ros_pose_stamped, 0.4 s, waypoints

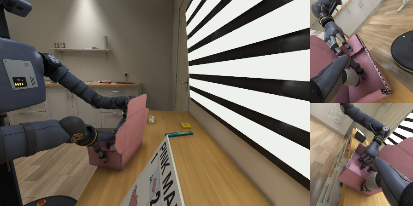R 462 -90 53, 7 23 -97, 29 93 24, 67, tips -4 24 125, 22 86 127, 4 126 115, -12 94 122, -27 101 104. L 501 47 17, 1 0 -100, 25 97 0, 0, tips 15 -43 123, 21 -48 125, 7 -47 123, -13 -51 121, -28 -53 109. Base. Camera 653 -605 376, 1 98 -22, 100 -1 2
right_pose: {position: {x: 0.4622, y: -0.0902, z: 0.0526}, orientation: {x: 0.149, y: 0.981, z: 0.121, w: 0.020}}
right_gripper: {position: 0.0666}
right_thumb: {thumb_x: -0.0041, thumb_y: 0.0244, thumb_z: 0.1247}
right_index: {index_x: 0.0221, index_y: 0.0862, index_z: 0.1269}
right_middle: {middle_x: 0.0037, middle_y: 0.1259, middle_z: 0.1146}
right_ring: {ring_x: -0.0122, ring_y: 0.0940, ring_z: 0.1219}
right_little: {little_x: -0.0274, little_y: 0.1015, little_z: 0.1038}
left_pose: {position: {x: 0.5008, y: 0.0470, z: 0.0166}, orientation: {x: 0.128, y: 0.992, z: 0.000, w: 0.005}}
left_gripper: {position: 0.0000}
left_thumb: {thumb_x: 0.0148, thumb_y: -0.0429, thumb_z: 0.1234}
left_index: {index_x: 0.0211, index_y: -0.0481, index_z: 0.1246}
left_middle: {middle_x: 0.0071, middle_y: -0.0470, middle_z: 0.1235}
left_ring: {ring_x: -0.0127, ring_y: -0.0511, ring_z: 0.1215}
left_little: {little_x: -0.0279, little_y: -0.0529, little_z: 0.1092}
base: {forward: 0.0000, left: 0.0000, turn_left: 0.000}

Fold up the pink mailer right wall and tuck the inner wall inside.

right_pose: {position: {x: 0.4643, y: -0.0865, z: 0.0480}, orientation: {x: 0.145, y: 0.986, z: 0.082, w: 0.010}}
right_gripper: {position: 0.0520}
right_thumb: {thumb_x: -0.0026, thumb_y: 0.0313, thumb_z: 0.1244}
right_index: {index_x: 0.0222, index_y: 0.0846, index_z: 0.1270}
right_middle: {middle_x: 0.0036, middle_y: 0.1260, middle_z: 0.1141}
right_ring: {ring_x: -0.0122, ring_y: 0.0941, ring_z: 0.1219}
right_little: {little_x: -0.0276, little_y: 0.1031, little_z: 0.1035}
left_pose: {position: {x: 0.4996, y: 0.0463, z: 0.0035}, orientation: {x: 0.129, y: 0.992, z: -0.001, w: 0.000}}
left_thumb: {thumb_x: 0.0207, thumb_y: -0.0806, thumb_z: 0.1006}
left_index: {index_x: 0.0182, index_y: -0.0283, index_z: 0.1135}
left_middle: {middle_x: 0.0049, middle_y: -0.0393, middle_z: 0.1197}
left_ring: {ring_x: -0.0127, ring_y: -0.0510, ring_z: 0.1215}
left_little: {little_x: -0.0278, little_y: -0.0528, little_z: 0.1092}
